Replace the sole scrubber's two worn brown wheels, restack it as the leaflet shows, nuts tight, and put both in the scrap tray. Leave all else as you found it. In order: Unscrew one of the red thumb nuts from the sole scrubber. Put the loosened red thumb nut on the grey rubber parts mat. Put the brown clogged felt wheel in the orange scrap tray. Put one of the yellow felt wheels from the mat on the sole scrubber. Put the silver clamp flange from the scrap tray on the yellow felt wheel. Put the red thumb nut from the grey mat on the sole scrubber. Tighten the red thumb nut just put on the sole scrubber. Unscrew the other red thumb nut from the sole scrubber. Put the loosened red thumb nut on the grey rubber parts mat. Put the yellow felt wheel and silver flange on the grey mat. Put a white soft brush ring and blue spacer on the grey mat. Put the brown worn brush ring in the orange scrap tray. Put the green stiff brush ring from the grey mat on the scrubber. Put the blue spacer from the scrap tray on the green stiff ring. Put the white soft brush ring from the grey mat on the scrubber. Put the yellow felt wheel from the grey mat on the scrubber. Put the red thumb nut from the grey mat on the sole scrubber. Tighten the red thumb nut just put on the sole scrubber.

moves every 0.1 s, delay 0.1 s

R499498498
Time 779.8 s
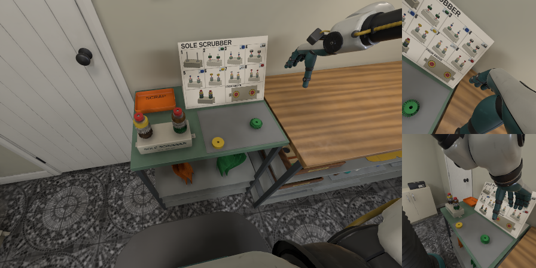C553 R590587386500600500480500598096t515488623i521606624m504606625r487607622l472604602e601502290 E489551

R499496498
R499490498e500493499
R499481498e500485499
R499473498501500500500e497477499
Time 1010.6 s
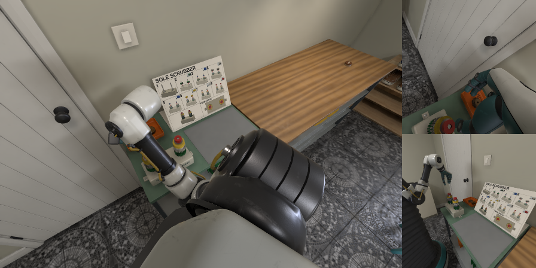C552 R442617336500600499406500535051t515514624i523579625m506579625r490540566l478539559e503628292 E443552

R486495496
hold
hold
hold
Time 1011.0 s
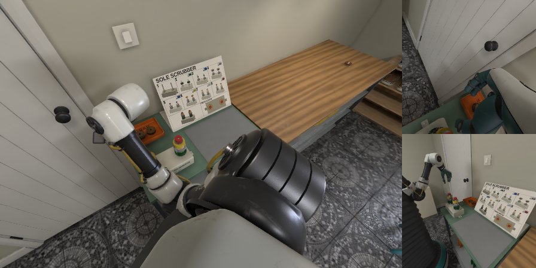C552 R437615335500600499406501535051t515514624i523579625m506579625r490540566l478539559e493625288 E443552

hold
hold
hold
hold
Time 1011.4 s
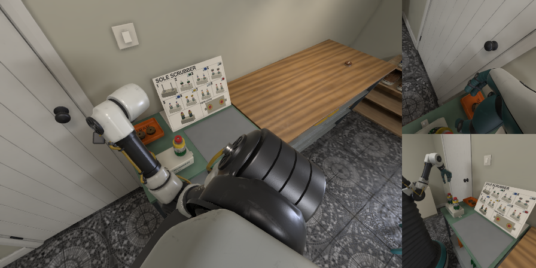C552 R437615335500600499406501535051t515514624i523579625m506579625r490540566l478539559e493625288 E443552

hold
hold
hold
hold
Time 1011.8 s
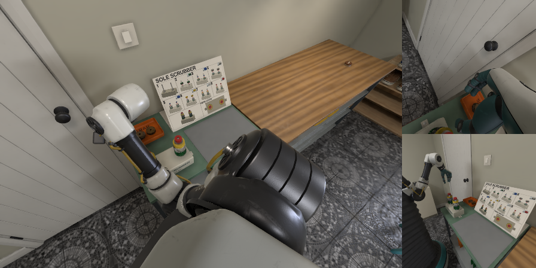C552 R437615335500600499406500535051t515514624i523579625m506579625r490540566l478539559e493625288 E443552

hold
hold
hold
hold
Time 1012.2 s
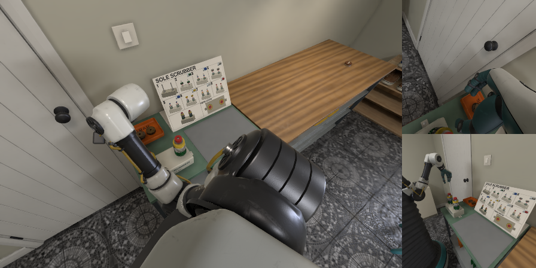C552 R437615335500600499406500535051t515514624i523579625m506579625r490540566l478539559e493625288 E443552

done
